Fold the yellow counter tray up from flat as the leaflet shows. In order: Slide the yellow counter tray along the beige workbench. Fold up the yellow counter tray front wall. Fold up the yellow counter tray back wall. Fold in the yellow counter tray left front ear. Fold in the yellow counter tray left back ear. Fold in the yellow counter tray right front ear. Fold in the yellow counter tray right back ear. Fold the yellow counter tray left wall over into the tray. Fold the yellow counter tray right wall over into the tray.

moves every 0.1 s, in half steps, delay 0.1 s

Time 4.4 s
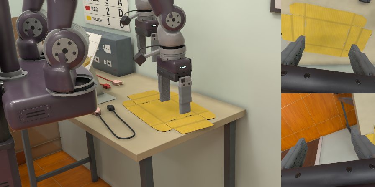C521 R515607501500600500457500590094e479489498 L500597592500600500457500590094e449493586

R497518566510466501460 L498518512496524497460
R498526591512454502460 L502524516495532495460
R496530602514448502460 L502528518495536495460
R498532607516446500460 L499530520495538495460
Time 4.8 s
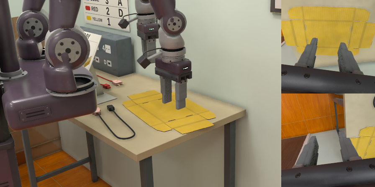C521 R515611516498600506435494576031e483492503 L501601594501600497475504597031e450495588

R497532609518444498484 L501530520495542495484
R496530606521444497500 L501530520495542493500
R494530604521446497500 L501532520495542491500
R496532604521446495500 L501532520495542491500
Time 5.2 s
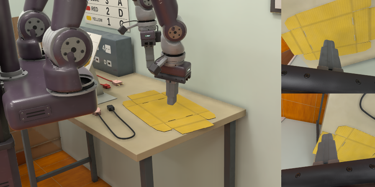C521 R515619539494599516410488543000e489499515 L501609599503600491506508599000e454499592

R498534607521444493500 L501530520497544492500
R498532607521446491500 L502530518497544492500
R498530607523448491500 L500530516497542492500
R498530605524448489500 L502530518497540490500
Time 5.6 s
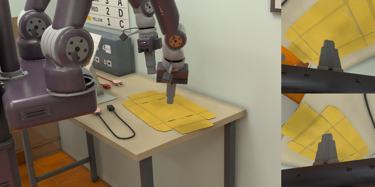C521 R514626562490596526401490502000e492509526 L502616603506599486538510592000e458503597

R498534605522448487500 L502530518495542489500
R499540595522454487500 L501530520495542489500
R499546581520460489500 L501530520498542488500
R497552550513476492500 L502530518500542488500
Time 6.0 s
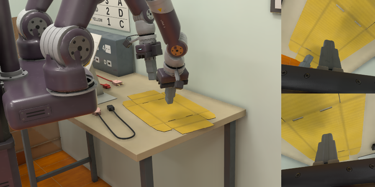C521 R515635583487593536406500465000e494522536 L503623608508598481566509575000e460509602

R498550518506492497500 L502530516500538488500
R498536502504498499500 L500526514498534488500
R500520500 L500522512499530490500
R500512500 L501516510499524492500
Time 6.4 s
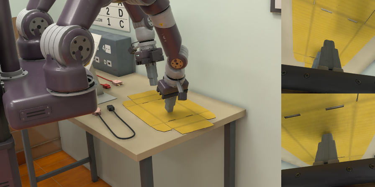C521 R515645588486591538409504458000e496533540 L503629612511597476584504553000e462515608

R498510498 L501512508499518492500
R498506498 L500506502501510496500
L498500500
hold
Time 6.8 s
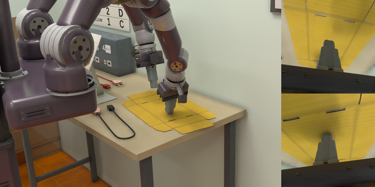C521 R515646588486591539409504458000e496535540 L504632613512596475590500543000e463518610

hold
L500498498
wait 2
L501496496
hold
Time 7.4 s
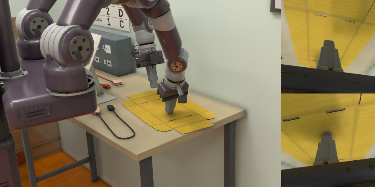C521 R515646588486591539409504458000e496535540 L504632613512596475590500544000e463518610

L498498498
hold
hold
R502502488
R503502476
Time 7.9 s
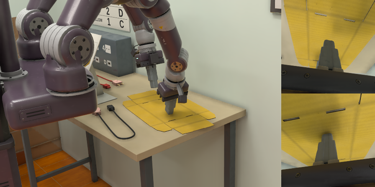C521 R515646587486591539409504458000e496535540 L504632613512596475590500544000e463518610

R505502466
R505502460
R506502458
R504502456
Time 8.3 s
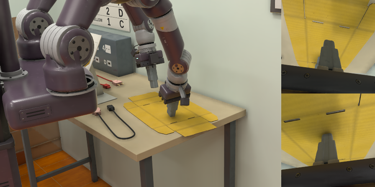C521 R516646580487591539409505458000e497534535 L504632613512596475590500544000e463518610

R505504460
R505504460
R506504458
R506506458e514496484 Le498500500
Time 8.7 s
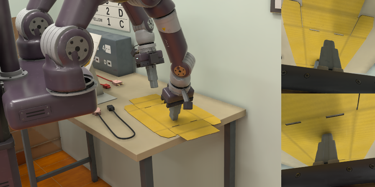C521 R518646573487591539409505458000e498533531 L504632613512596475590500544000e463518610

R505506460
R503502466496500499500
R495484481488500498500
R486466496476498495500 L501498496
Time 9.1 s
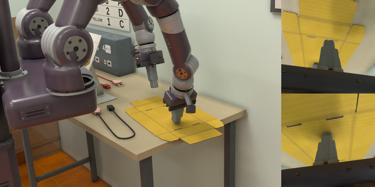C521 R519645566487592536409504458000e500530528 L504632613512596475590500544000e463518610

R477466505463496491500 L504504484
R471478508451496489500 L510510469
R456488498455498490500 L518516456
R434494481467500489500 L526520443
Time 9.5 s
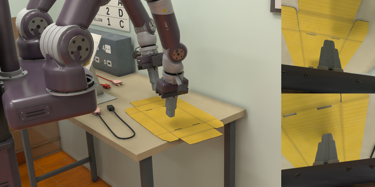C521 R513640567492599510410497456000e496522537 L506633608512596475590500544000e464519608

R418498467481500493500 L528522439
R413502458 L524524441
R425510461 L516528458
R445520472498500502500 L507532481
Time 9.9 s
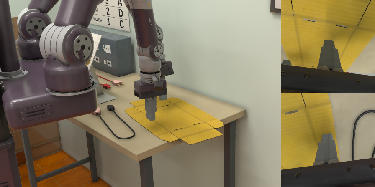C521 R496641559496600498410496457000e487517544 L511639596511596475590501544000e470523601

R470518484 L501524494
R487508494
L498500500
hold
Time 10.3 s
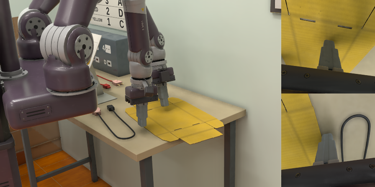C521 R491644557495600497410495457000e484519545 L512643595512596475590501544000e472528600

hold
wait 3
L498498500
hold
hold
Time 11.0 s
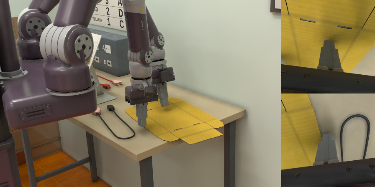C521 R491644557495600497410495457000e484519545 L512643595512596475590500544000e472528600

L498500498
L499508496
R498502498 L499518494
R499514494500498500500 L499520494500498498500
R499524492 L499516496
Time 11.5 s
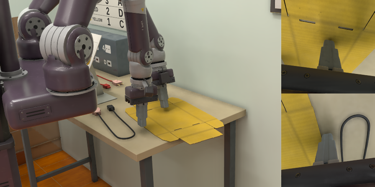C521 R491644557495600497410495457000e484519546 L512645594512596475590500544000e472529600

R501522494 L500514500
R502512498 L500518500
R504506503
R509504505 L500518500
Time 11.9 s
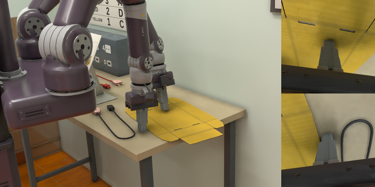C521 R491648556495600497410495456000e486523547 L512647594513596475590499544000e473531600

R513502508
R517504508502500498500
hold
hold
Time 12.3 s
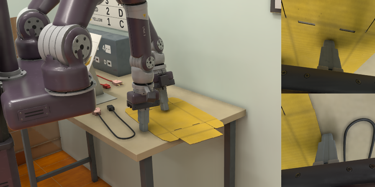C521 R492648556495600498411494456000e487523546 L512647594513596475590499544000e473531600

hold
R508494503
R510484503
R510474503
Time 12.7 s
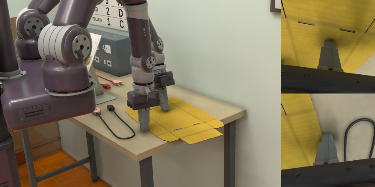C521 R492648557495600498410495456000e487523546 L512647594513596475590499544000e473531600

R511468506
R515468508
R515472506
R494490497
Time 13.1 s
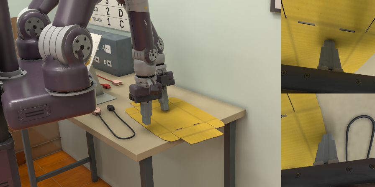C521 R495642558496600498410495456000e486518544 L512647594513596475590499544000e473531600

R474512486
R476530487
R489536492
R502528500
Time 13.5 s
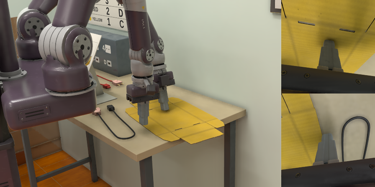C521 R492643556496600498410495456000e485518544 L512647594513596476590499544000e473531600

R511512508
R511494508
R513480508
R515474508
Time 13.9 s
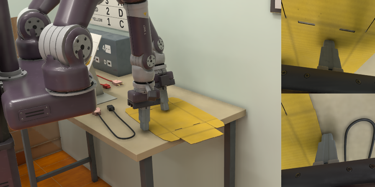C521 R493647556495600498410495456000e486521546 L512647594513596475590499544000e473531600

R519472511
R524472513
R530474516
R536482519
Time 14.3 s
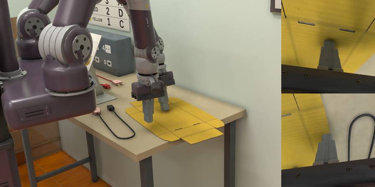C521 R497641559496600498410495456000e487517543 L512647594513596475590499544000e473531600

R540490520
R542500520
R540508520
R534516517
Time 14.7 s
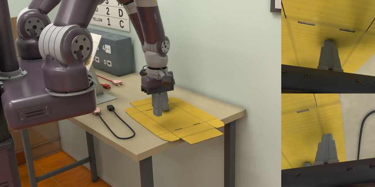C521 R505638563495600498411495456000e490517543 L512647594513596476590499544000e473531600

R528520516
R519518511
R513514506
R506508503
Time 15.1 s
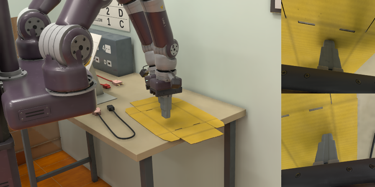C521 R511642566495600498410495456000e493522544 L512647594513596475590499544000e473531600

hold
hold
hold
R470496484 L498520500
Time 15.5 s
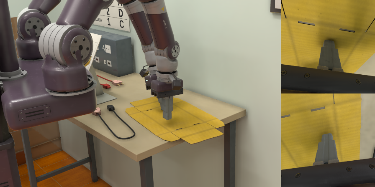C521 R512643566496600498410495456000e494523545 L512647594513596475590499544000e473531600

R436494467 L498522500
R415494458500498500500
R413500456
R440518470
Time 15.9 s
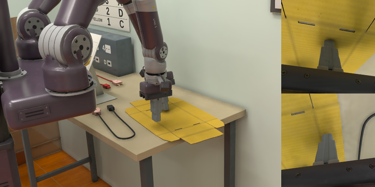C521 R500642560496600498411496455000e488519544 L512647594513596475590499544000e473531600

R468536484
R489532494
R498518500
R505506505
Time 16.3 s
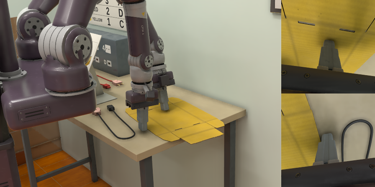C521 R491648555496600498411495455000e486523546 L512647594513596475590499544000e473531600

R511502506
R513502506
R515500506
hold
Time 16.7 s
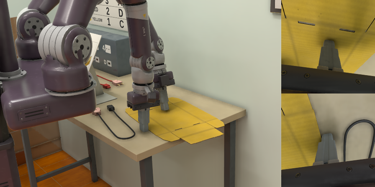C521 R493648556496600498411495455000e487523546 L512647594513596475590499544000e473531600

hold
hold
R505502505
R507500505
R509494505
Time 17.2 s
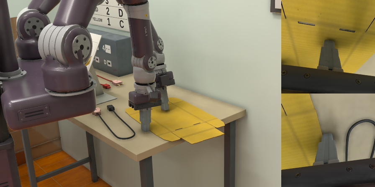C521 R493648556495600498411495455000e487523546 L512647594513596476590499544000e473531600

R511484506
R513472508
R515466510
R518466513
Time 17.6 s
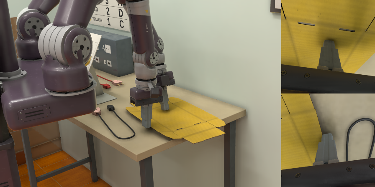C521 R495644557495600497411494455000e487521545 L512647594514596476590499545000e473531600

R518470513
R498490502
R473514490
R471532488
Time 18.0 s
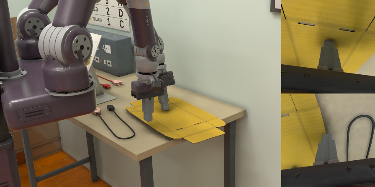C521 R494641557495600498411495455000e485517544 L512647594513596476590499545000e473531600

R487536494
R498524500
R500508500
hold
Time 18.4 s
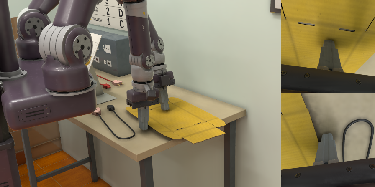C521 R492647556496600498411495455000e486521545 L512647594513596476590499545000e473531600

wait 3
R502500502
hold
R502500502
hold
hold
R512504504500498500500
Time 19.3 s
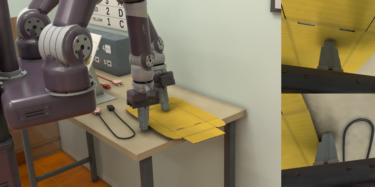C521 R492646556496600498411495455000e486521545 L512647594513596476590499544000e473531600

R521506507498496500500
R519494507
R513480506500498500500
R519472511
